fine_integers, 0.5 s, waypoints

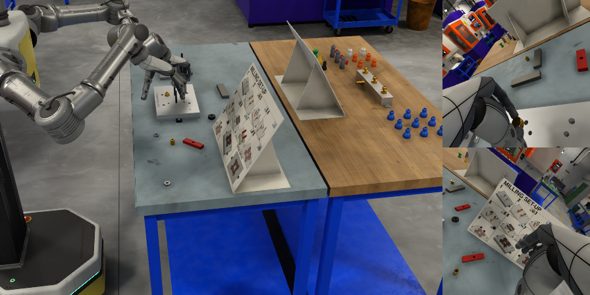R 581 -301 260, 0 0 -100, 100 0 0, 104, tips 9 -10 133, 25 112 135, 7 113 135, -11 113 131. L 682 138 77, 4 3 -100, -87 -50 -5, 6, tips 17 -35 122, 18 -67 124, 7 -48 69, -11 -46 62. Base. Camera 514 -1835 1035, 14 83 -54, 99 -17 0
58052,-30145,26031,-22190,-22202,14,10370,877,-987,13310,2490,11223,13493,653,11267,13535,-1139,11306,13135,68181,13809,7722,-26805,15482,-312,621,1712,-3475,12167,1821,-6651,12401,702,-4780,6932,-1060,-4594,6170,0,0,0

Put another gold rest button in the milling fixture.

58052,-30128,26034,-22191,-22205,11,10370,878,-985,13311,2491,11221,13493,655,11266,13535,-1140,11305,13136,68212,13901,5062,-26787,15501,-397,0,1701,-3930,12103,1847,-6199,12239,702,-4782,6923,-1058,-4597,6163,-2,-1,1
